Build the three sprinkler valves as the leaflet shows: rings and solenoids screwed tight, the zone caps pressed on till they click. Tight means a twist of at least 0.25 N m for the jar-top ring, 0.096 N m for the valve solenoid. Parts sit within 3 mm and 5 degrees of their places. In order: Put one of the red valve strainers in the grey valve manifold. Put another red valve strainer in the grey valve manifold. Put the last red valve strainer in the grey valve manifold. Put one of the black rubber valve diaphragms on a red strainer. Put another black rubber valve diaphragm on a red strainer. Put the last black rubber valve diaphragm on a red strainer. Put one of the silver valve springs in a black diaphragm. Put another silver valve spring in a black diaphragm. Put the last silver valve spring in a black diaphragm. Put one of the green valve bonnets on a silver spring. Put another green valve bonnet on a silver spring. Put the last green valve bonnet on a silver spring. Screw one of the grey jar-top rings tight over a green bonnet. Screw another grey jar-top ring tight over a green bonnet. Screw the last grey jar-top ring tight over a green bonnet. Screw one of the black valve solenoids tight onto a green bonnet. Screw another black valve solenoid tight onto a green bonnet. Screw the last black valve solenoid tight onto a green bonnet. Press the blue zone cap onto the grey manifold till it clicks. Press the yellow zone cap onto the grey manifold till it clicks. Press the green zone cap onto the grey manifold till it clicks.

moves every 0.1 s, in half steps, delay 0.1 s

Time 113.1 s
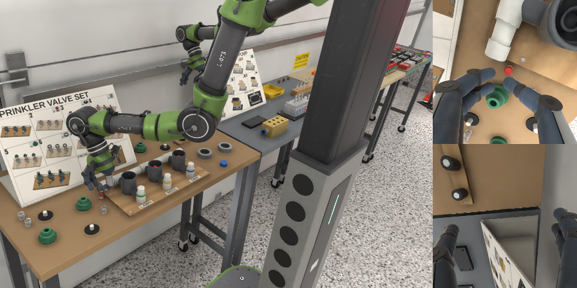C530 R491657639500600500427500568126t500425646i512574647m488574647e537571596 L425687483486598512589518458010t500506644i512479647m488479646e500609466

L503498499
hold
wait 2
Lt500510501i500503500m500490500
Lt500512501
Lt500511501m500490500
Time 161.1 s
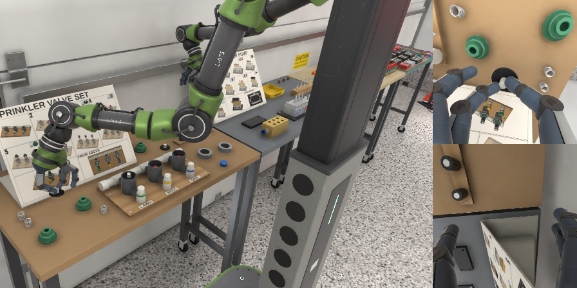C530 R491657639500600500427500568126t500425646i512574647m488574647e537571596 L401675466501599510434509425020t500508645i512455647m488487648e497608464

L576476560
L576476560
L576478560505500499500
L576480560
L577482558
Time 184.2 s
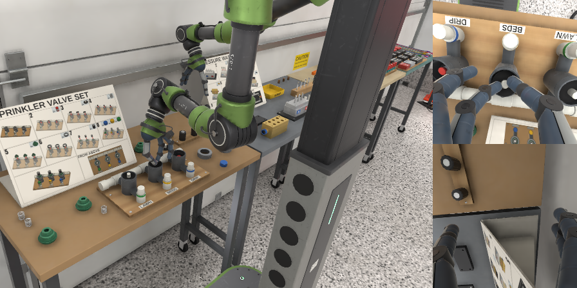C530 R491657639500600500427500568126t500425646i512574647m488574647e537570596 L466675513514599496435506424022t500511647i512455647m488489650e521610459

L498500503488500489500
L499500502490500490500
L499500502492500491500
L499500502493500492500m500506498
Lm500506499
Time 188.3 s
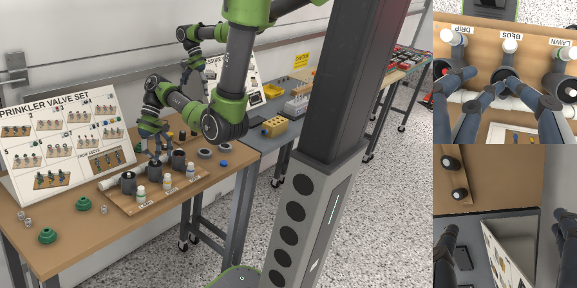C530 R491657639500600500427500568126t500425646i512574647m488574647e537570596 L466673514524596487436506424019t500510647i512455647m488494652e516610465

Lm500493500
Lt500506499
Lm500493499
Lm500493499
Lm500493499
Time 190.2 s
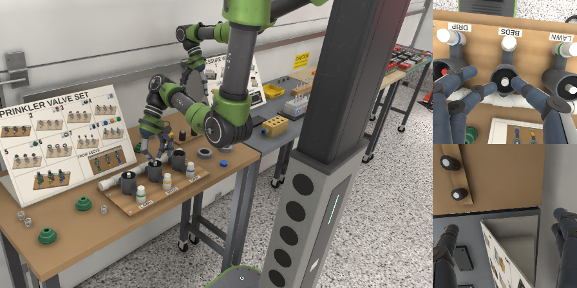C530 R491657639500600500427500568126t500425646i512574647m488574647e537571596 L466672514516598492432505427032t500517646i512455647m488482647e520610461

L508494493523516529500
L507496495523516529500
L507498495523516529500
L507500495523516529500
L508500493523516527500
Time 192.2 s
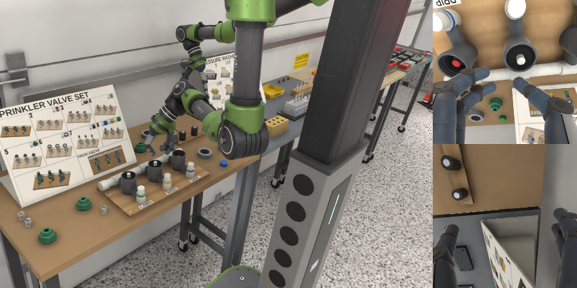C530 R491657639500600500427500568126t500425646i512574647m488574647e537570596 L466671524490598515416500445026t500520646i512473647m488481647e527609446

L502514605495506488500t500495498i500500499m500504498
L506520602496506491500t500501500i500505500m500499500
L506520602498506492500
L507522601498506492500t500503501
L507522601498504492500
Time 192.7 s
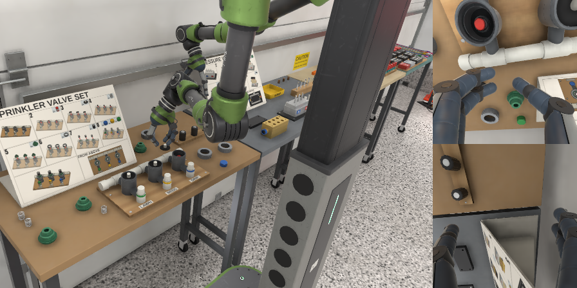C530 R491657639500600500427500568126t500425646i512574647m488574647e537571596 L467675546498599512414505448022t500520645i512479646m488481646e517610466

L508522599497504494500
L507520596497504494500
L507522585497504494500
L505524572499504495500
L502532549499504495500
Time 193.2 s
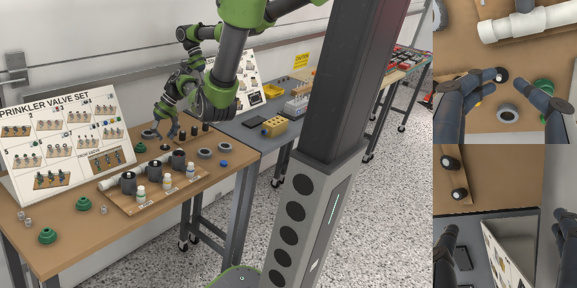C530 R491657639500600500427500568126t500425646i512574647m488574647e537571596 L468680565504600509413508451022t500520645i512481646m488481647e510607487

L501536531
L499536513
L500530504
hold
L499508497
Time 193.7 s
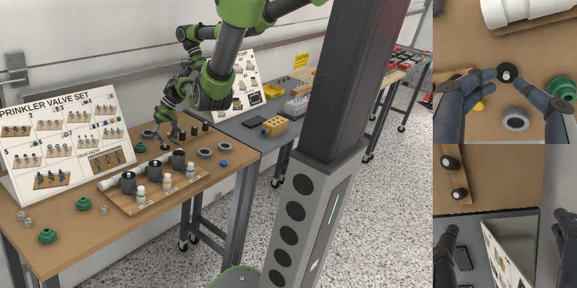C530 R491657639500600500427500568126t500425646i512574647m488574647e537571595 L468687571506599508413509452022t500520645i512481646m488481647e507603496

hold
hold
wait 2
L501504498
L501512498
L503518499
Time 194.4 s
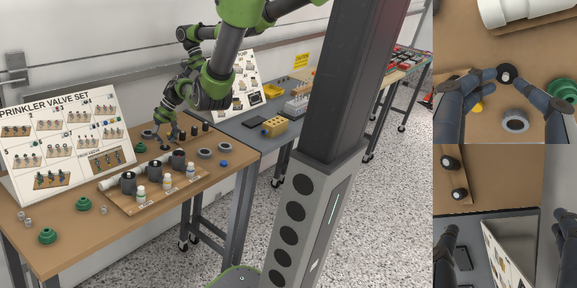C530 R491657639500600500427500568126t500425646i512574647m488574647e537571595 L468689571506599508413509452022t500520645i512481646m488481647e507603497

L503518499
L501518498
L501516498
L501514498
L501510498
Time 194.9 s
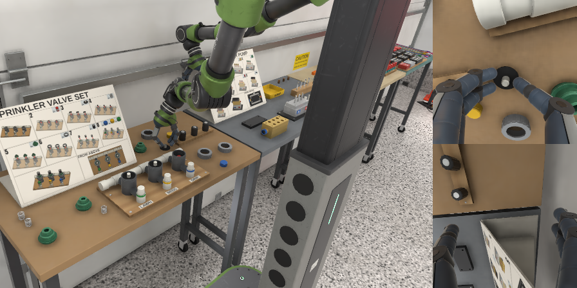C530 R491657639500600500427500568126t500425646i512574647m488574647e537571595 L468692571506599508413509452022t500520645i512481646m488481647e506602499

hold
hold
hold
Lt500492500i500490500m500508500
Lt500490500i500488501m500507501
Lt500490500i500487501m500508500
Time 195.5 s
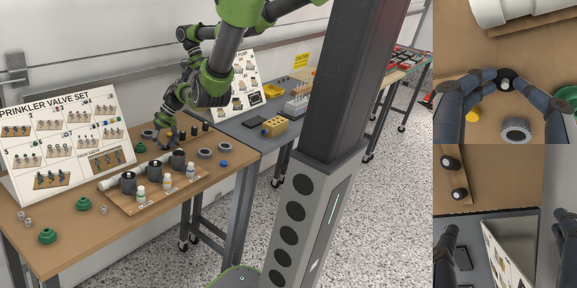C530 R491657639500600500427500568126t500425646i512574647m488574647e537571595 L468694571506599508413509452019t500517646i512477647m488484647e506602499

Li500487501m500507500
Li500488500m500506499
Lt500496499i500489499m500510497
Lt500494499i500491499m500511497
Lt500492498
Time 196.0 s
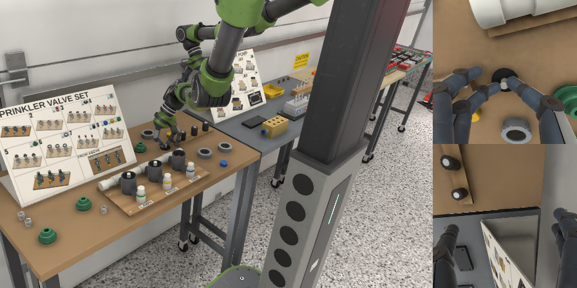C530 R491657639500600500427500568126t500425646i512574647m488574647e537571595 L468694571506599508413509452020t500511646i512460647m488488648e506602499

Lt500491497
Lt500490495
Lt500490494
hold
hold
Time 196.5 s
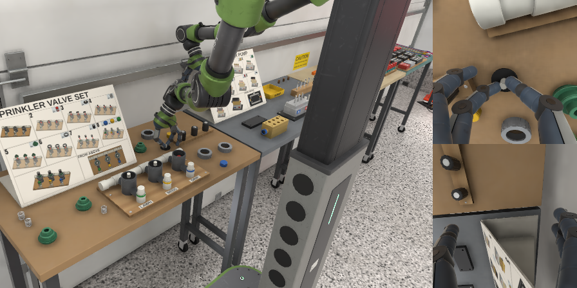C530 R491657639500600500427500568126t500425646i512574647m488574647e537571595 L468693571506599508413509452020t500509645i512454647m488488649e506602499

hold
L502496497
L500492496
L499488497
L499484497
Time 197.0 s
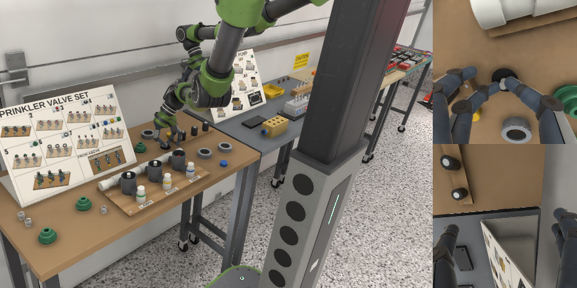C530 R491657639500600500427500568126t500425646i512574647m488574647e537571596 L468693571506599509413509452020t500508644i512454647m488488649e506602499

L499480497
L501480498
hold
L501492498
hold
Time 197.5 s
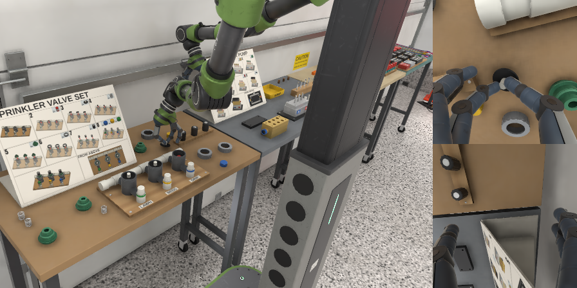C530 R491657639500600500427500568126t500425646i512574647m488574647e537571595 L468690571506599508413509452020t500508644i512454647m488487649e507603497

hold
hold
L503486495
L506474490
L510456483
L514442476
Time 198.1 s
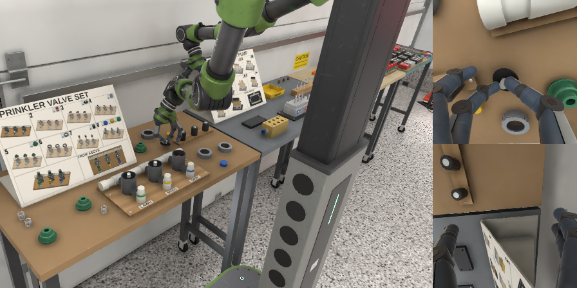C530 R491657639500600500427500568126t500425646i512574647m488574647e537571595 L468688571506599508413509452020t500508644i512454647m488487649e507603496

L517434462503498499500
L520434449503496499500
L525442436504494498500
L529454425505492496500
L533462418507492495500
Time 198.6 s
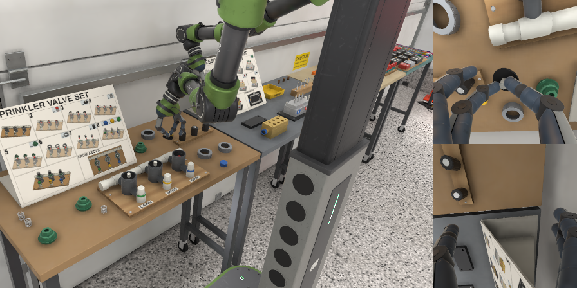C530 R491657639500600500427500568126t500425646i512574647m488574647e537571595 L471676563506599510414510451020t500507644i512454647m488487649e511607484

L534468416507490495500
L536478417
L535488419
L532496424
L530500432
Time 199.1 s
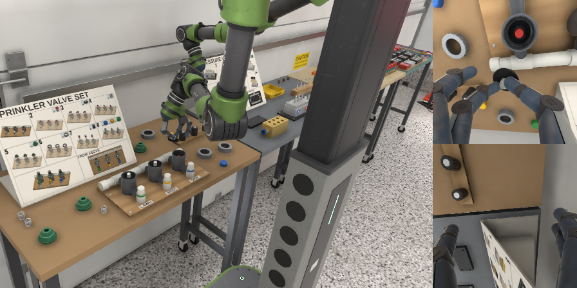C530 R491657639500600500427500568126t500425646i512574647m488574647e537570596 L478670547508599515417514447020t500507644i512454647m488487649e517610466

L528504440
L524506449
L519510463
L512512475
L506510485
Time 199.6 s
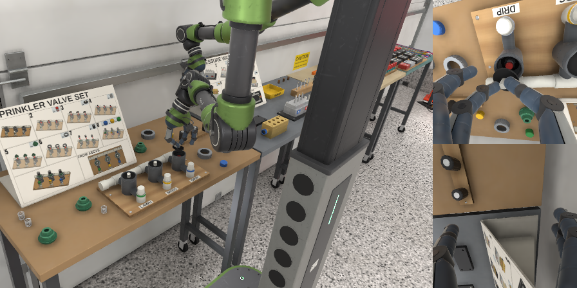C530 R491657639500600500427500568126t500425646i512574647m488574647e537570596 L483671535508599515417514446020t500507644i512454647m488487649e521610454

hold
hold
hold
hold
L502502497
L503506495
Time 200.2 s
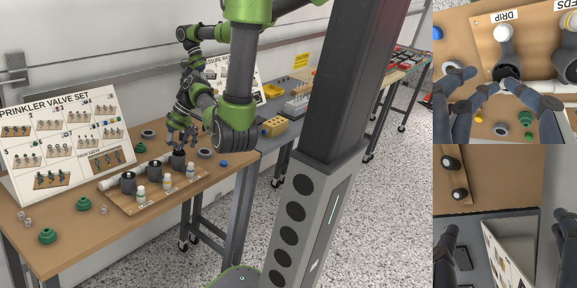C530 R491657639500600500427500568126t500425646i512574647m488574647e537570596 L484673533508599514417514446020t500507644i512454647m488487649e522610453

L503510495
L502512497
L502510497
L501508498
hold
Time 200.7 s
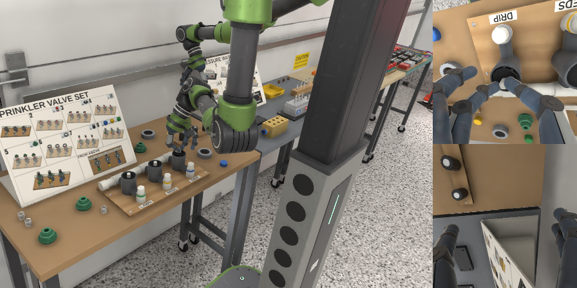C530 R491657639500600500427500568126t500425646i512574647m488574647e537570596 L484674533508599514417514446020t500507644i512454647m488487649e522610452

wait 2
L503500499
L503502499
hold
L502502501
hold
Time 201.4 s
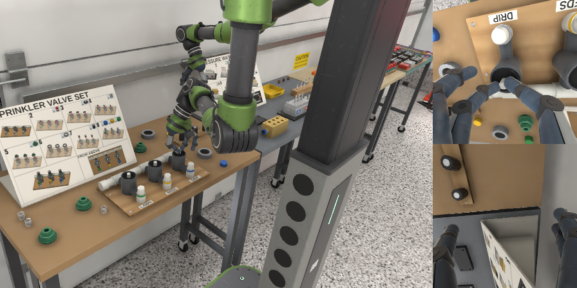C530 R491657639500600500427500568126t500425646i512574647m488574647e537570596 L484675533508599514417514446020t500507644i512454647m488487649e522610452

L503500502
hold
hold
hold
L500498500
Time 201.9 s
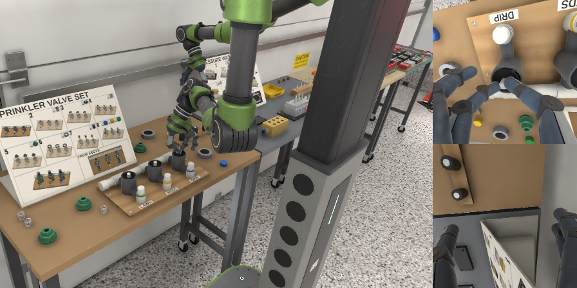C530 R491657639500600500427500568126t500425646i512574647m488574647e537570596 L485676533508599514417514446020t500507644i512454647m488487649e522610453

hold
L499500502
hold
hold
L502502501
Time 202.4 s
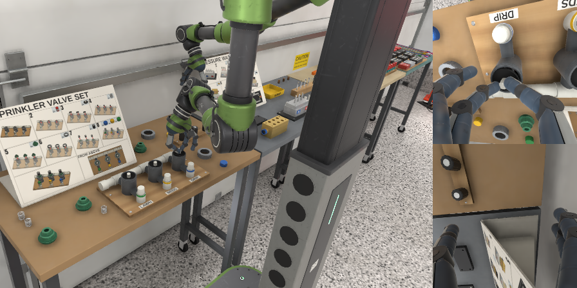C530 R491657639500600500427500568126t500425646i512574647m488574647e537570596 L484676534508599514417514446019t500507644i512454647m488487649e521610453

hold
L503504499t500503502
Lt500504504
Lt500505505
hold
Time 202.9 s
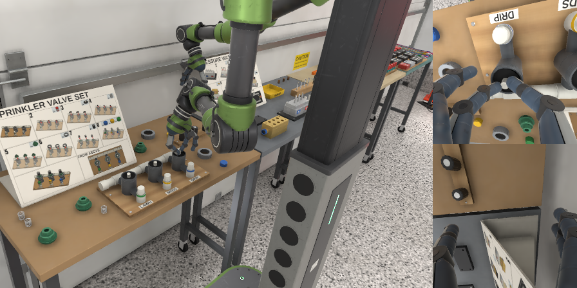C530 R491657639500600500427500568126t500425646i512574647m488574647e537570596 L485676534508599514417514446023t500512647i512454647m488491648e521610453

Lt500497499
Lt500492495
hold
hold
Lt500494497
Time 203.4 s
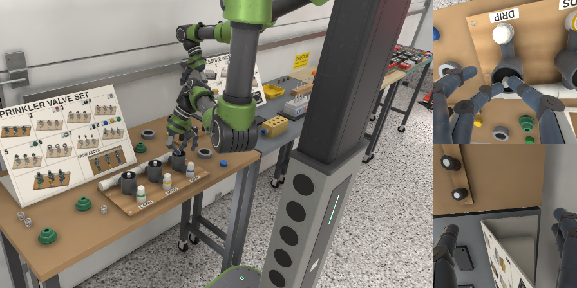C530 R491657639500600500427500568126t500425646i512574647m488574647e537570596 L484676534508599514417514446022t500512647i512454647m488492648e521610453

Lt500504499m500493500
Lt500507499m500494499
Lt500509500m500493499
Lt500504501m500494500
Lt500498501m500497501
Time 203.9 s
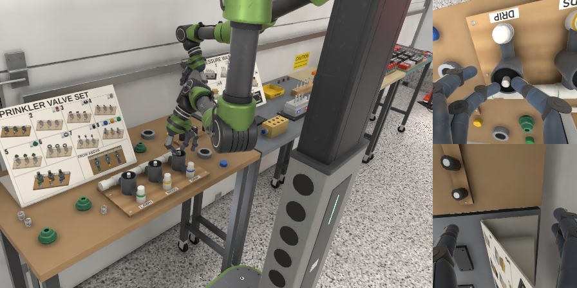C530 R491657639500600500427500568126t500425646i512574647m488574647e537570596 L484676534508599514417514446031t500518646i512454647m488486646e521610453

L501500498t500494502m500499501
Lt500491501m500501500
Lt500496500
Lt500498498
Lt500501497
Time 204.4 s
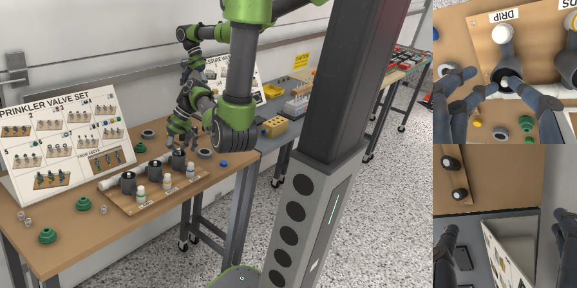C530 R491657639500600500427500568126t500425646i512574647m488574647e537570596 L484676534508599514417514446026t500512647i512454647m488484647e521610453

Lt500504497
Lt500504497
Lt500502500
Lt500499501
Lt500497502m500499500
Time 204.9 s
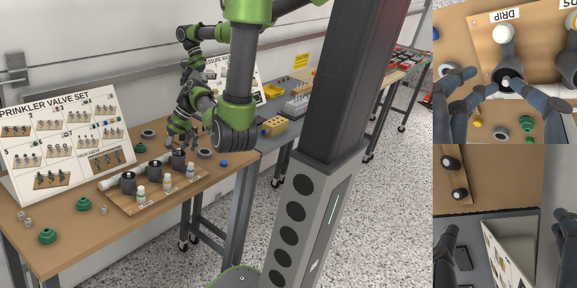C530 R491657639500600500427500568126t500425646i512574647m488574647e537570596 L484676534508599514417514446029t500515644i512454647m488484647e521610453

L501496498
L501492498
L501486498t500498500
L503480499t500497500
L501476498t500499500
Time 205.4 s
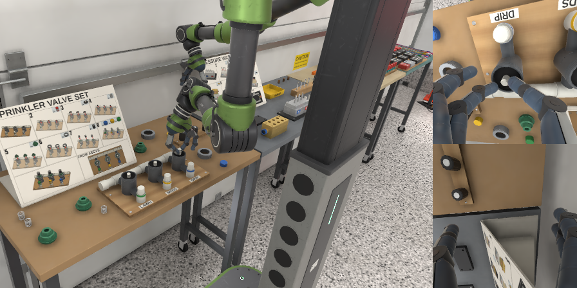C530 R491657639500600500427500568126t500425646i512574647m488574647e537570596 L484675534508599514417514446026t500512646i512454647m488484647e522610453

L501474498
L501478498t500501500
L501484498
L501490498
hold
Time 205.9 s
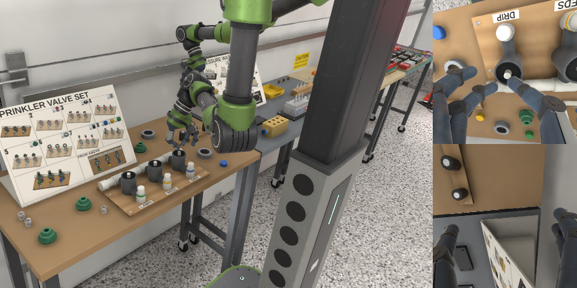C530 R491657639500600500427500568126t500425646i512574647m488574647e537570596 L484671534508599514417514446026t500512646i512454647m488484647e522610453

hold
hold
L493498489497500501500t500513500i500521500m500492500
L485496478497498501500
L473496463495496501500
L461494452492494502500
